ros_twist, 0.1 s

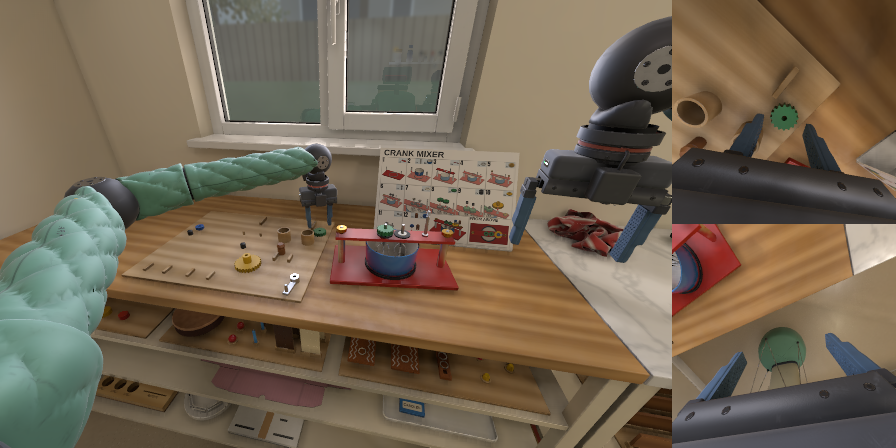R 556 -147 261, 0 0 -100, 0 -100 0, 110. L 839 370 51, 0 -1 -100, 60 -80 1, 55. Base. Camera 147 35 461, 82 33 -48, 37 -93 0

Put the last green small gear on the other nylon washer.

right_twist: {linear: {x: 0.000, y: 0.000, z: 0.000}, angular: {x: 0.00, y: 0.00, z: 0.00}}
right_gripper: {position: 0.110}
left_twist: {linear: {x: -0.004, y: -0.011, z: 0.000}, angular: {x: 0.00, y: 0.00, z: 0.00}}
left_gripper: {position: 0.055}
cmd_vel: {linear: {x: 0.000, y: 0.000}, angular: {z: 0.00}}
